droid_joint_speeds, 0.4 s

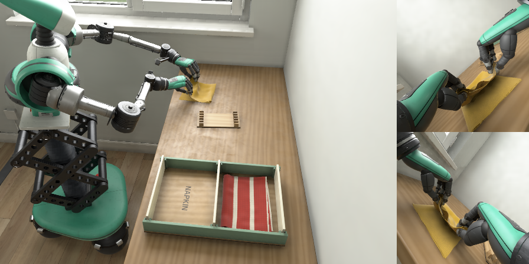R joints 73 18 -89 89 -9 -66 90, 631 55 49, 58 6 -82, 81 9 58, 0, tips 16 36 124, 22 49 125, 5 47 125, -13 47 122, -27 49 110. L joints 75 46 -82 69 -22 24 92, 683 153 48, 39 -43 -81, -54 61 -58, 0, tips 16 -48 121, 21 -58 126, 3 -55 125, -13 -50 121, -28 -51 109. Torso joints 213. Base. Camera 341 -1290 975, 19 73 -66, 97 -24 0

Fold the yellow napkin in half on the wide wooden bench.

[-0.03, -0.01, -0.01, 0.01, -0.03, -0.02, 0.02, 1.00, 0.000, 0.000, 0.000, 0.000, 0.000, 0.000, 0.000, 0.000, 0.000, 0.000, 0.000, 0.000, 0.000, 0.000, 0.000, -0.05, 0.03, 0.03, 0.03, 0.01, 0.00, -0.04, 1.00, 0.000, 0.000, 0.000, 0.000, 0.000, 0.000, 0.000, 0.000, 0.000, 0.000, 0.000, 0.000, 0.000, 0.000, 0.000, 0.000, 0.000, 0.000, 0.000]
